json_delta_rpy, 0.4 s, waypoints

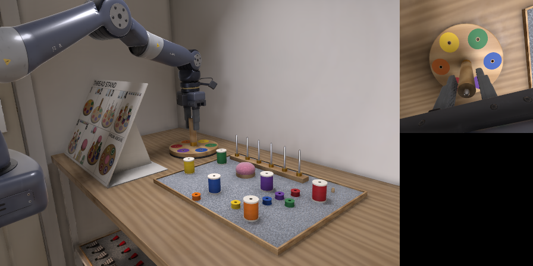R 723 87 94, 0 0 -100, -20 -98 0, 36. Base. Camera -19 -650 333, 70 67 -25, 68 -73 -5

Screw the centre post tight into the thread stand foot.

{"arm": {"position": {"x": -0.2, "y": -0.7, "z": -0.9}, "rotation": {"roll": 0.0, "pitch": 0.0, "yaw": -0.2}, "grip": 0.24}, "base": {"forward": 0.0, "left": 0.7, "turn_left": 0.0}}
